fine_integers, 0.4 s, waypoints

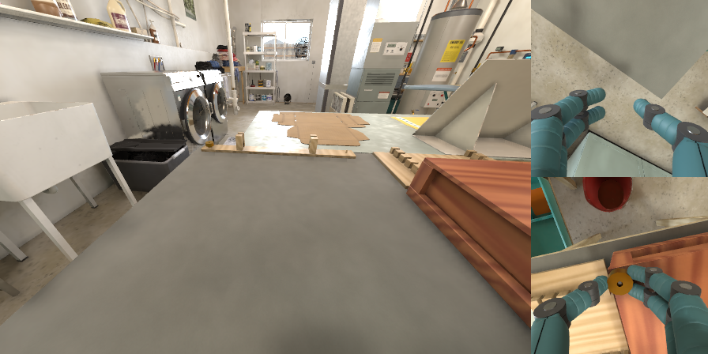R 91 -758 112, 1 0 -100, -70 71 -1, 19, tips 0 -20 146, 12 17 147, -12 16 147. L 436 173 111, 0 0 -100, -100 8 0, 31, tips 0 25 146, 12 -23 146, -12 -24 147. Base. Head -30 32. Camera 186 -45 249, 73 -42 -53, -50 -87 0
9079,-75790,11191,-11837,28997,-44,1903,0,-1967,14559,1152,1663,14655,-1152,1629,14703,43564,17286,11116,21328,-23021,20,3087,0,2452,14583,1152,-2340,14632,-1151,-2351,14651,0,0,0,-5224,5592

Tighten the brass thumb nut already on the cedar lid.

9009,-75756,11250,-11875,28983,-42,2946,0,-2538,14571,1151,2291,14655,-1152,2172,14709,43565,17281,11149,21329,-23020,22,3072,0,2444,14586,1151,-2339,14638,-1152,-2344,14643,10,-21,-9,-5200,5595
